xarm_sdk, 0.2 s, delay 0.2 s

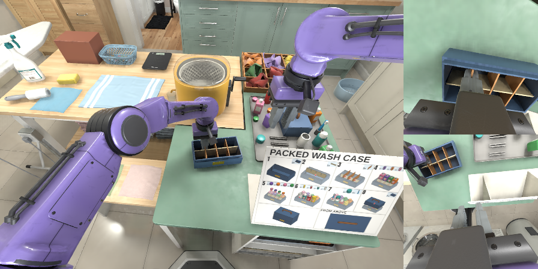R 443 -201 351, 0 0 -100, 0 -100 0, 22. L 570 -13 55, -7 -1 -100, 13 -99 0, 2. Base. Head 0 52. Camera 125 0 703, 62 0 -79, 0 -100 0
right.set_servo_cartesian([442.7, -200.9, 351.2, -179.8, 0.2, 0.1])
right.set_gripper_position(198)
left.set_servo_cartesian([569.9, -12.6, 55.0, -179.9, 3.9, 7.2])
left.set_gripper_position(18)
base.move(0.0, 0.0, 0.0)
head.move(0.0, 52.0)

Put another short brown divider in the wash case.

right.set_servo_cartesian([442.6, -200.9, 351.2, -179.8, 0.2, 0.1])
left.set_servo_cartesian([570.1, -12.8, 45.7, -179.9, 4.1, 7.3])
left.set_gripper_position(2)
head.move(0.1, 52.0)
